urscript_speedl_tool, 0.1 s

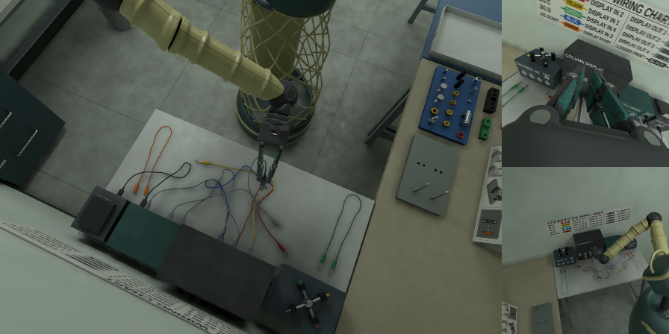R 56 832 260, -21 35 -91, -97 0 22, 15. Base. Camera 1175, 2 95 32, 100 -2 0

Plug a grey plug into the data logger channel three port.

speedl(in_tool([0.034, 0.097, -0.029, -0.14, -0.02, 0.07]), a=5)
rq_move(239)
set_base([0.000, 0.000, 0.00])
